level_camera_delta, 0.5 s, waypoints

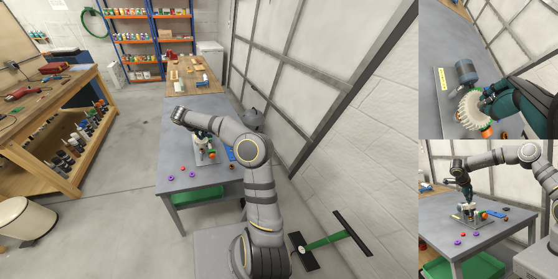R -42 498 539, 0 100 0, 75 0 67, 0, tips 12 33 103, 22 48 106, 5 40 103. Base. Camera 627, 0 69 72, 100 0 0

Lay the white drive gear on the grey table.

R458517485520510511500t501502499i497494498m500502501 B500500500
